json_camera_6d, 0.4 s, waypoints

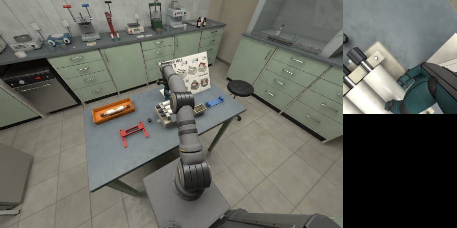R -8 -84 781, 36 93 8, -33 5 94, 29, tips 13 19 105, 18 60 106, 4 60 106. Base. Head -29 50. Camera 642, 0 -65 -76
{"arm": {"position": [-0.008, -0.084, 0.781], "rotation": [-0.872, 0.367, -0.324, -0.329, 0.049, 0.943], "gripper": 0.029, "thumb": [0.013, 0.019, 0.105], "index": [0.018, 0.060, 0.106], "middle": [0.004, 0.060, 0.106]}, "base": [0.000, 0.000, 0.000], "head": [-0.511, 0.869]}

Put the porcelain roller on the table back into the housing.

{"arm": {"position": [-0.008, -0.080, 0.785], "rotation": [-0.872, 0.367, -0.324, -0.330, 0.048, 0.943], "gripper": 0.014, "thumb": [0.019, 0.064, 0.078], "index": [0.017, 0.026, 0.089], "middle": [0.004, 0.042, 0.098]}, "base": [0.000, 0.000, 0.001], "head": [-0.510, 0.868]}
